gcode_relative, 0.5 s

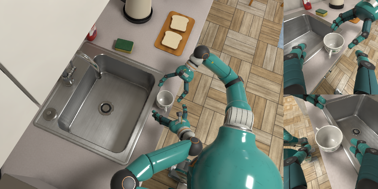R 367 -316 79, 27 72 -64, 94 -35 0, 102, tips 0 -61 145, 12 59 147, -12 59 147. L 338 -209 107, 53 -64 -55, -77 -63 -2, 126, tips 0 75 145, 12 -74 147, -12 -74 147. Camera 393 188 1102, 9 -39 -92, -92 -39 8

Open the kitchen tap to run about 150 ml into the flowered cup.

T1 G91 G1 X-8.9 Y-22.1 Z20.7 A0.0 B0.0 C0.0 S103.2
